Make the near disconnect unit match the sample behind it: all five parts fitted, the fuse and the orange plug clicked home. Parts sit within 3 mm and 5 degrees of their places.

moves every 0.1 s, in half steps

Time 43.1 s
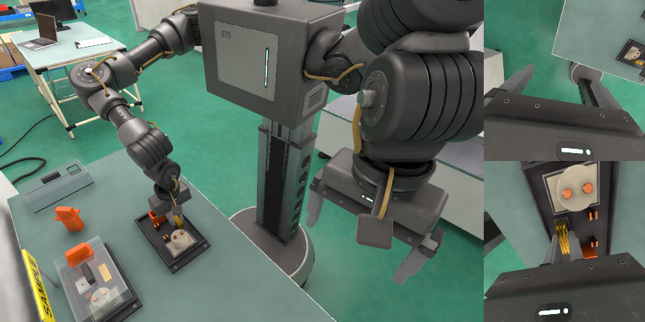C541 R445673377500600499426500433017e404576411 L536582298500600500426500567110e586492333

hold
hold
hold
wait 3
R500502500
hold
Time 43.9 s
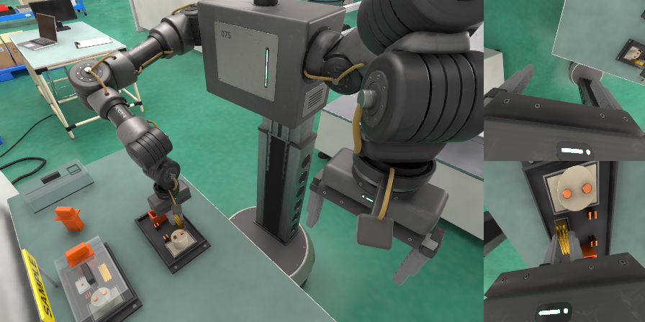C541 R445672377501600500426500433017e404575411 L536582298500600500426500567110e586492333

R500504500
R500506500
R500508500
R500508500
R500508500
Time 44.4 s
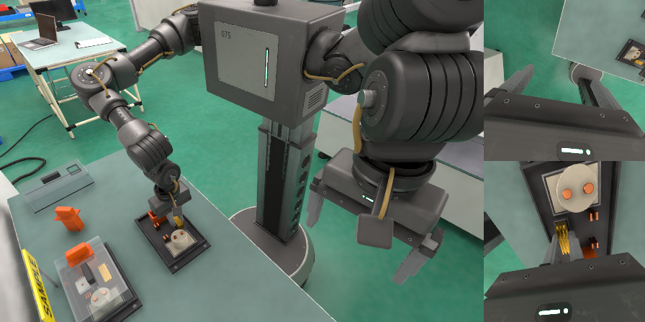C541 R445674377501600500426500433017e404576411 L536582298500600500426500567110e586492333

R501506502
R501504502
R501504502
hold
R500500500500500500500
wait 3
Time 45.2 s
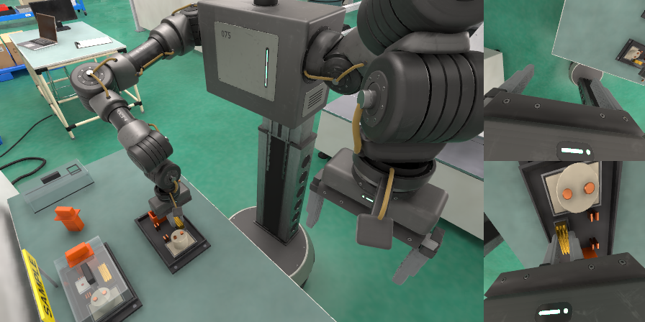C541 R445675377501600499426500433017e404577411 L536582298500600500426500567110e586492333

hold
hold
R500500500500500500514
R500500500502500499513
hold
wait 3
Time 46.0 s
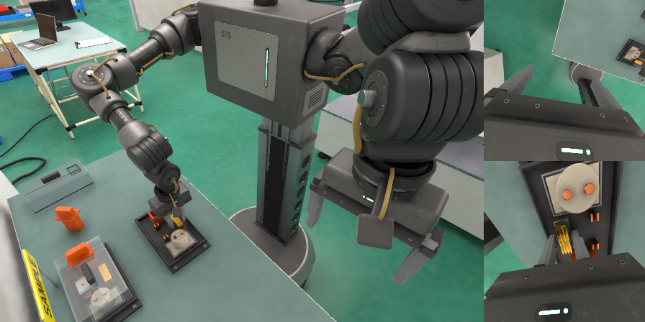C541 R445675377501600500426501433030e404577411 L536582298500600500426500567110e586492333

R500498500499500503518
R500494500
R500488500500500500500
R500484500
R499476503
